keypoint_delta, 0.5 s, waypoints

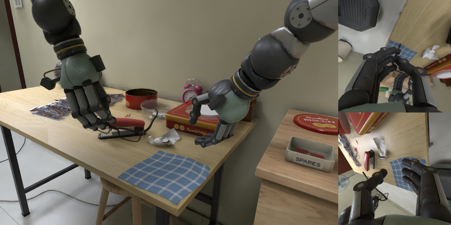R 80 215 501, -43 78 45, 52 63 -58, 33, tips 0 -26 145, 23 25 147, 0 25 147, -23 25 147. L -143 186 464, 36 93 -8, 21 1 98, 0, tips 0 8 144, 23 -4 146, 0 -9 147, -23 1 144. Camera 314, 1 33 94, 100 -2 0

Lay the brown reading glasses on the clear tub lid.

R526516430466494468485501481t500500500i500500500m500500500r500499500 L587481576497500526507500525t500491496i500504498m500516492r500500499
